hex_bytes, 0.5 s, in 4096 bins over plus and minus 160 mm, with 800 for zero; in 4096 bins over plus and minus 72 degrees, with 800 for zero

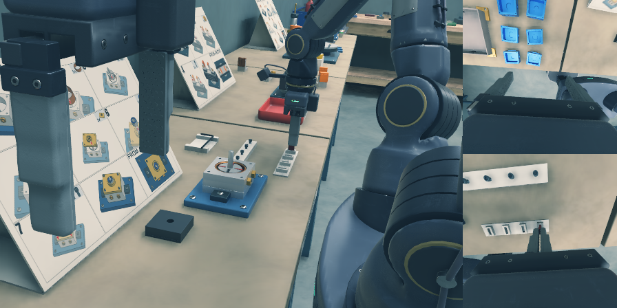R 171 363 1045, 0 100 0, 27 0 96, 3. L -65 118 268, 0 100 0, 28 0 96, 110. Base. Camera 402, 2 36 93, 100 -7 0

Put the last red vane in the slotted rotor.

8616BB5EB7FE7FF93EFFF800800800800800800000800800800
